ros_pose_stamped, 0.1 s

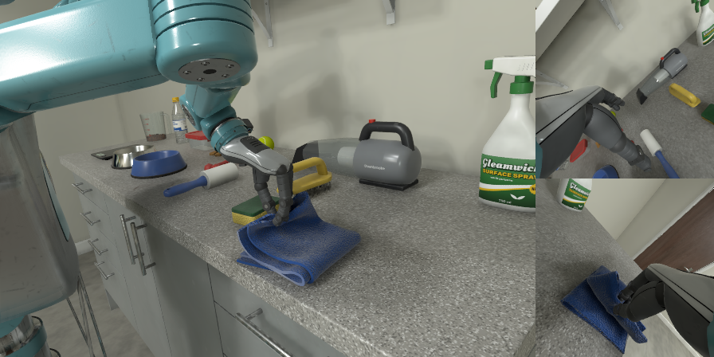R 408 -363 65, 2 -12 -99, 16 -98 12, 1, tips 15 36 125, 21 52 126, 3 51 126. L 473 -23 344, 0 0 -100, -100 0 0, 96, tips 15 12 123, 21 -106 124, 4 -106 125. Camera 68 -784 291, 58 76 -29, 77 -63 -11
right_pose: {position: {x: 0.4081, y: -0.3626, z: 0.0645}, orientation: {x: 0.995, y: 0.080, z: 0.005, w: 0.059}}
right_gripper: {position: 0.0006}
right_thumb: {thumb_x: 0.0151, thumb_y: 0.0357, thumb_z: 0.1249}
right_index: {index_x: 0.0210, index_y: 0.0518, index_z: 0.1261}
right_middle: {middle_x: 0.0031, middle_y: 0.0508, middle_z: 0.1264}
left_pose: {position: {x: 0.4726, y: -0.0232, z: 0.3444}, orientation: {x: -0.707, y: 0.707, z: 0.000, w: 0.001}}
left_gripper: {position: 0.0960}
left_thumb: {thumb_x: 0.0151, thumb_y: 0.0119, thumb_z: 0.1231}
left_index: {index_x: 0.0212, index_y: -0.1056, index_z: 0.1243}
left_middle: {middle_x: 0.0041, middle_y: -0.1062, middle_z: 0.1253}

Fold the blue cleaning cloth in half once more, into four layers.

right_pose: {position: {x: 0.4059, y: -0.3494, z: 0.0478}, orientation: {x: 0.990, y: 0.080, z: 0.009, w: 0.115}}
right_gripper: {position: 0.0000}
right_thumb: {thumb_x: 0.0163, thumb_y: 0.0491, thumb_z: 0.1211}
right_index: {index_x: 0.0200, index_y: 0.0412, index_z: 0.1220}
right_middle: {middle_x: 0.0041, middle_y: 0.0438, middle_z: 0.1234}
left_pose: {position: {x: 0.4727, y: -0.0229, z: 0.3442}, orientation: {x: -0.707, y: 0.707, z: 0.000, w: 0.001}}
